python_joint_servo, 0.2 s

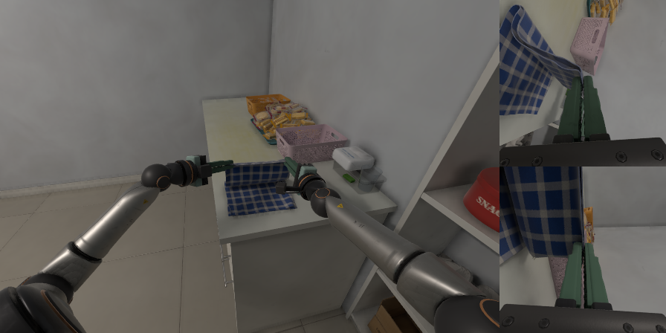R joints 78 -18 -94 34 -29 -8 -148, 666 246 885, 71 70 -12, 18 -2 98, 3. L joints 1 50 15 111 -120 42 103, 548 396 887, 94 -20 -27, 32 26 91, 3. Torso joints 196. Head 32 33. Camera 116 47 1237, 71 45 -54, 53 -85 0
right.servo_j([1.355, -0.309, -1.640, 0.588, -0.504, -0.143, -2.584])
right.gripper.move(0.003)
left.servo_j([0.013, 0.867, 0.264, 1.943, -2.086, 0.726, 1.794])
left.gripper.move(0.003)
torso.move(0.196)
head.move(0.560, 0.575)

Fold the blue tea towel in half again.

right.servo_j([1.359, -0.299, -1.664, 0.609, -0.482, -0.157, -2.585])
right.gripper.move(0.005)
left.servo_j([-0.004, 0.861, 0.267, 1.947, -2.085, 0.712, 1.777])
left.gripper.move(0.005)
head.move(0.558, 0.574)
